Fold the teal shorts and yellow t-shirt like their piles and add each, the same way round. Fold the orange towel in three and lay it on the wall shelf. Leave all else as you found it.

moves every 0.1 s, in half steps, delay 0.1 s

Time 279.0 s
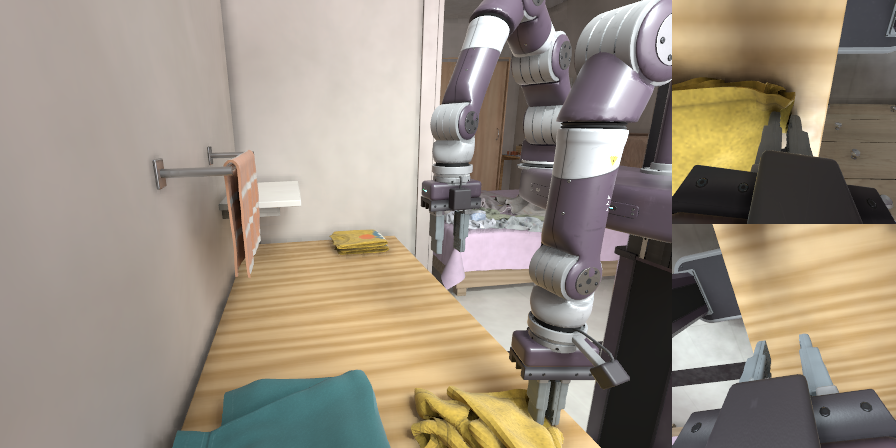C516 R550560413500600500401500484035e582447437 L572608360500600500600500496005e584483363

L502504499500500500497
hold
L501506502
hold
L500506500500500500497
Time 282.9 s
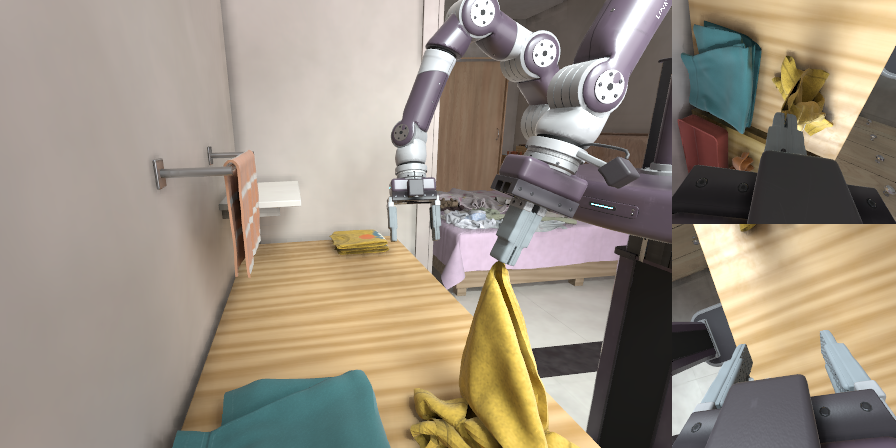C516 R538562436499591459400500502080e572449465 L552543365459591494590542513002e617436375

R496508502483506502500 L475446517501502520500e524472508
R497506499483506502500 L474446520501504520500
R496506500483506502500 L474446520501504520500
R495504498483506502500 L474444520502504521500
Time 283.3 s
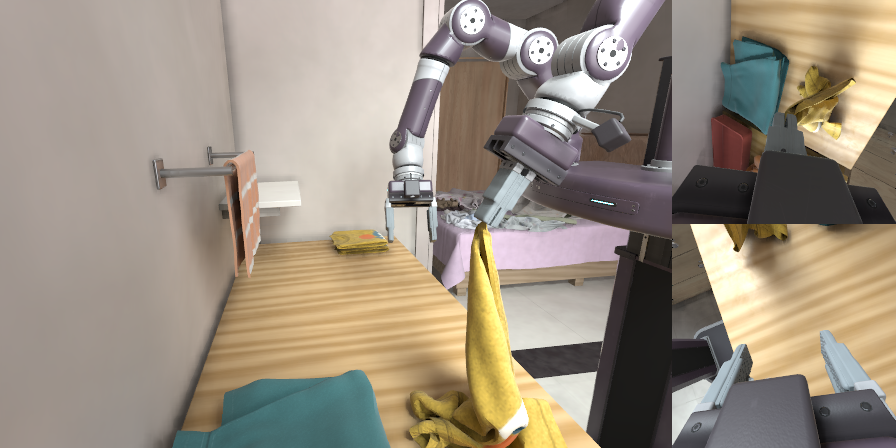C516 R537563436496585447400500507080e569452469 L546531369446584494583555511002e623431377

R496504497483506502500 L474442523502504521500
R496506500483506502500 L475444522502504521500
R496506500484506504500 L474444520500504522500
R496506500483506502500 L475444522500504522500
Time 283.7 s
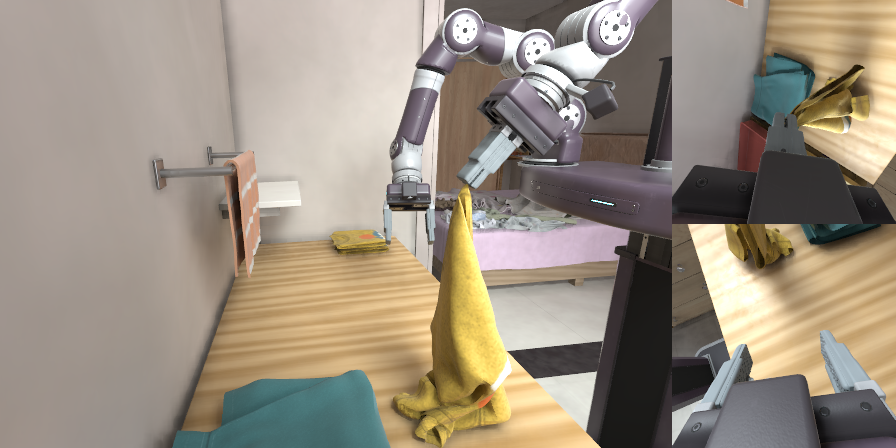C516 R536563436492578437401499511080e568456473 L540518373433574496573567510002e630429378

R495504498483506502500 L475442522502504521500
R496504500483506502500 L475442522502504521500
R496504500481506503500 L475444522500504522500
R496506500481506503500 L474444520500504522500
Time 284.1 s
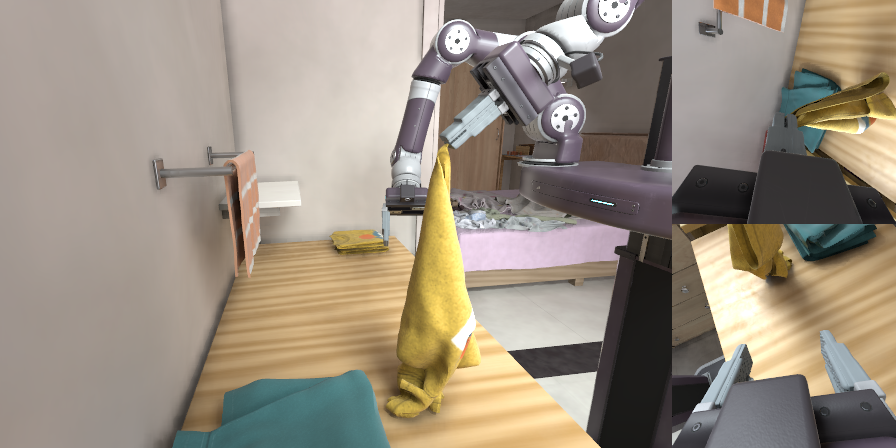C516 R535564436488568428401500515080e566461477 L535504377421562499562578508002e635427378

R496506500483506502500 L474442520502504521500
R496504500483506502500 L477440521502504521500
R497504499486504503500 L479446520501504520500
R497502499490504503500 L489468513500502513500
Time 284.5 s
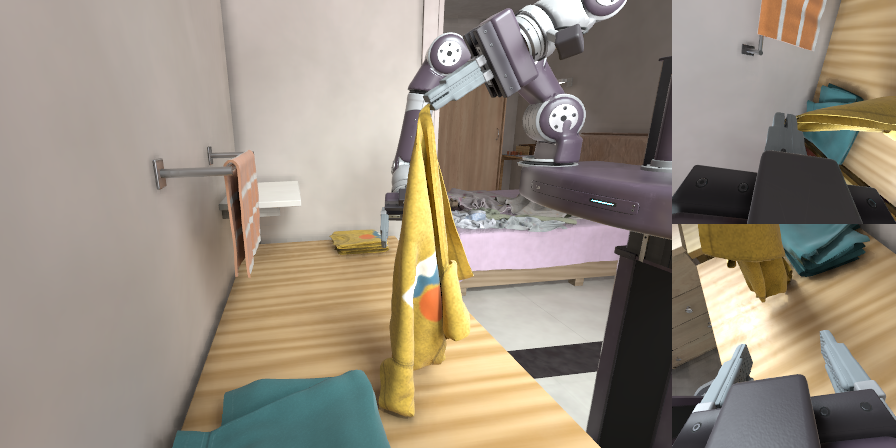C516 R533564436485559421402500519080e564466480 L529491382413549502549587507002e638426378

L497492504
R502504499500500500500
hold
hold
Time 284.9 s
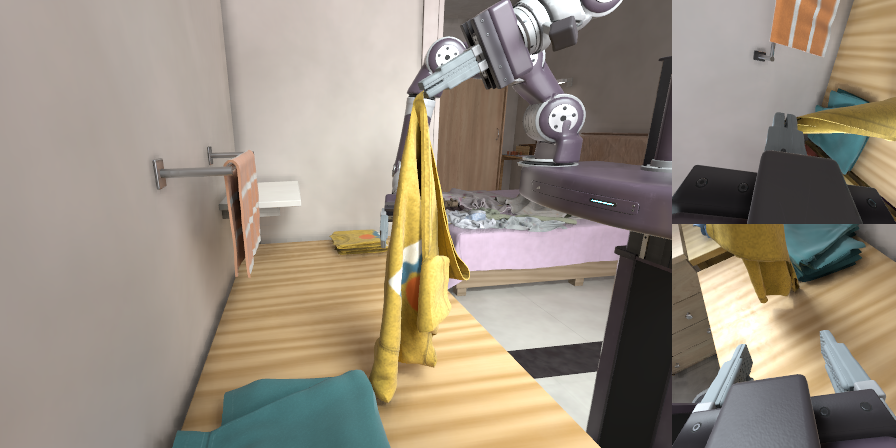C516 R533565436484557420402500520080e563466480 L529490382412547502547588507002e638426378

hold
hold
hold
hold
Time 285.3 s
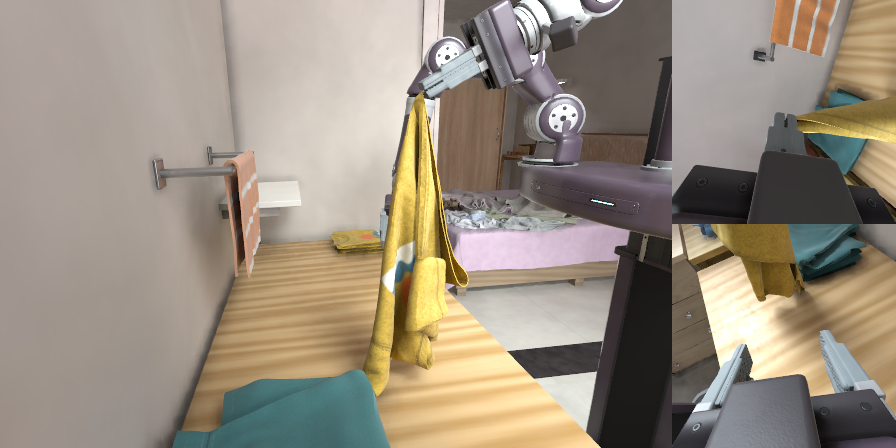C516 R533565436484558420402500520080e563466480 L529490382412547502547588507002e638426378

hold
hold
hold
hold
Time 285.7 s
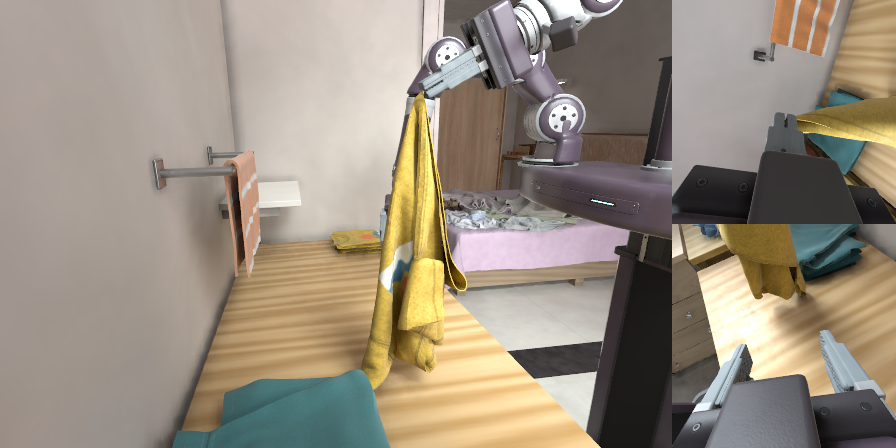C516 R533565436484558420402500520080e563466480 L529490382412547502547588507002e638426378

hold
hold
hold
hold
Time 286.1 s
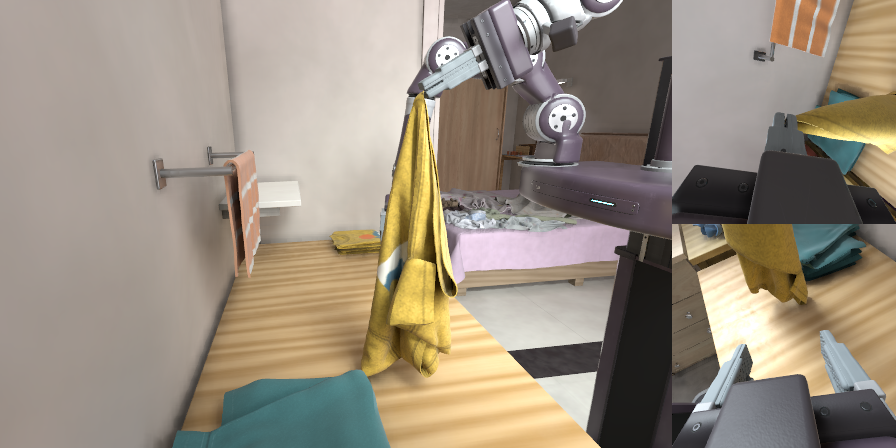C516 R533565436484558420402500520080e563466480 L529490382412547502547588507002e638426378

hold
hold
hold
hold
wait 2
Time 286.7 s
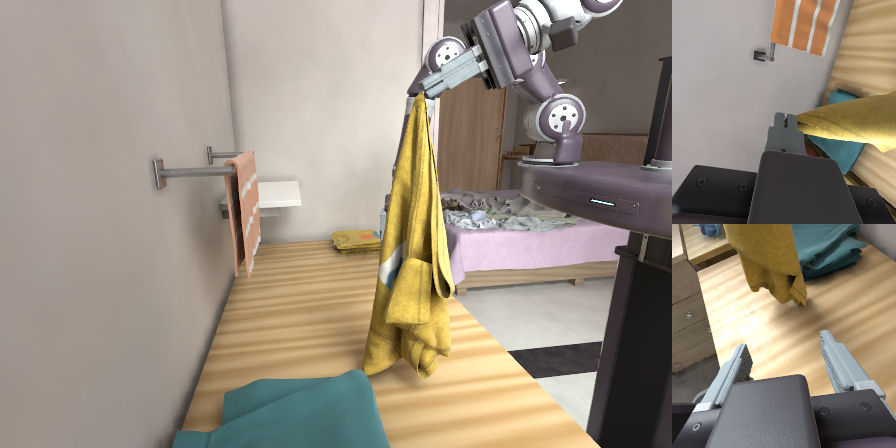C516 R533565436484558420402500520080e563466480 L529490382412547502547588507002e638426378

hold
hold
hold
hold
hold
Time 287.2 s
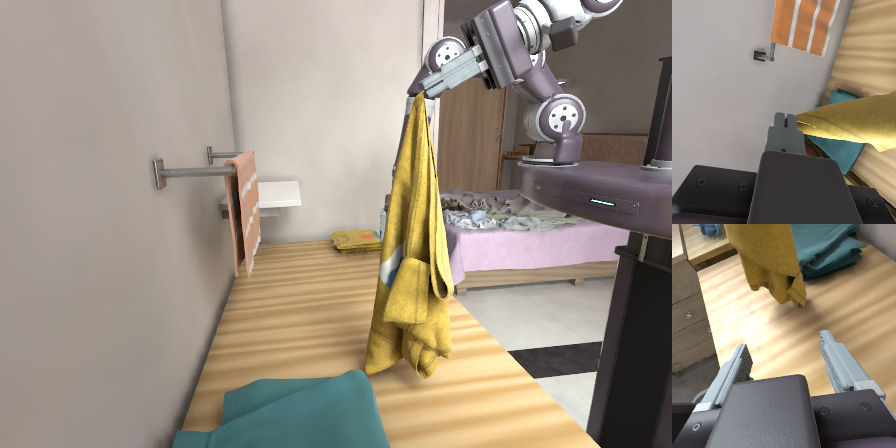C516 R533565436484558420402500520080e563466480 L529490382412547502547588507002e638426378

hold
hold
hold
hold
hold
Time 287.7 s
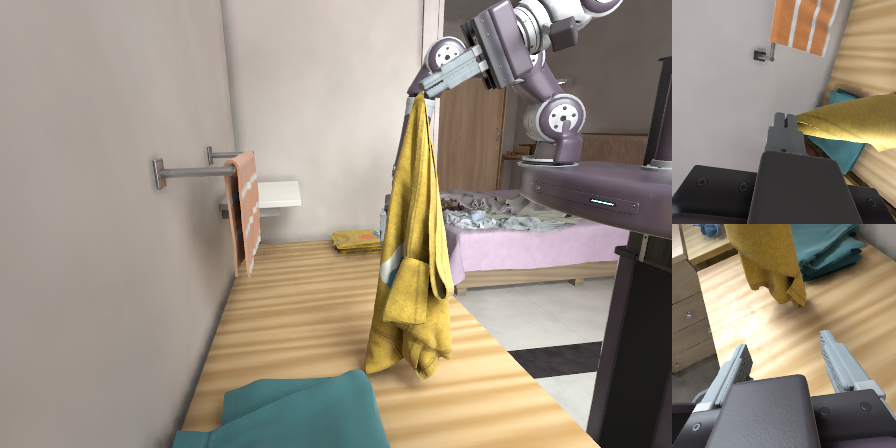C516 R533565436484558420402500520080e563466480 L529490382412547502547588507002e638426378

hold
hold
hold
hold
